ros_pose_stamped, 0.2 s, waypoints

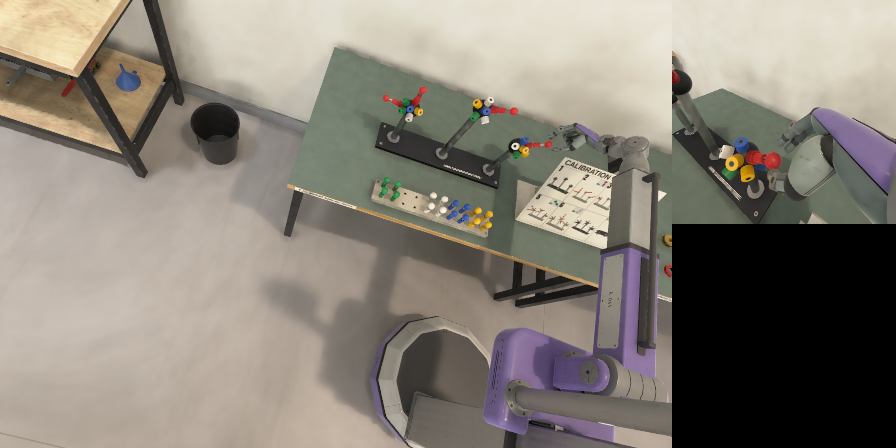R 818 160 1005, -20 54 -82, 94 35 0, 34, tips 15 23 121, 24 71 123, 6 71 122, -8 31 77, -18 32 69. Base. Camera -174 861 1960, 38 -7 -92, 31 -93 20
pose: {position: {x: 0.8179, y: 0.1604, z: 1.0050}, orientation: {x: -0.545, y: -0.782, z: -0.171, w: 0.250}}
gripper: {position: 0.0336}
thumb: {thumb_x: 0.0145, thumb_y: 0.0227, thumb_z: 0.1214}
index: {index_x: 0.0236, index_y: 0.0713, index_z: 0.1227}
middle: {middle_x: 0.0059, middle_y: 0.0713, middle_z: 0.1225}
ring: {ring_x: -0.0081, ring_y: 0.0306, ring_z: 0.0771}
little: {little_x: -0.0178, little_y: 0.0319, little_z: 0.0692}
base: {forward: 0.0000, left: 0.0000, turn_left: 0.000}

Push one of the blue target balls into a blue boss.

pose: {position: {x: 0.8212, y: 0.1493, z: 1.0196}, orientation: {x: -0.544, y: -0.783, z: -0.172, w: 0.249}}
gripper: {position: 0.0338}
thumb: {thumb_x: 0.0147, thumb_y: 0.0228, thumb_z: 0.1214}
index: {index_x: 0.0236, index_y: 0.0704, index_z: 0.1227}
middle: {middle_x: 0.0058, middle_y: 0.0712, middle_z: 0.1225}
ring: {ring_x: -0.0082, ring_y: 0.0309, ring_z: 0.0777}
little: {little_x: -0.0179, little_y: 0.0329, little_z: 0.0712}
base: {forward: 0.0000, left: 0.0005, turn_left: 0.000}
